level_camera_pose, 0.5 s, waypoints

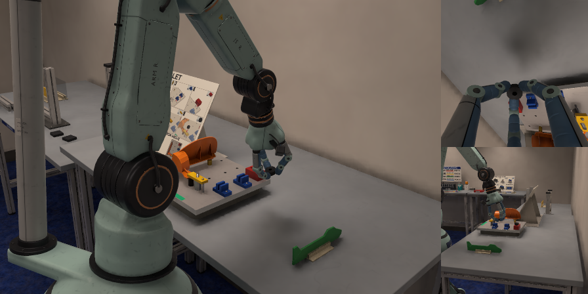R 132 480 1013, 22 95 20, -96 17 22, 20, tips 0 -17 146, 14 8 146, -18 9 146. Base. Camera 612, 0 38 92, 100 -1 0
R533620503522595520404517522020t500500500i500500500m500500500 B500500500

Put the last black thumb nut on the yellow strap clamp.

R501617513504600507420507440005t500520489i475489484m527486483
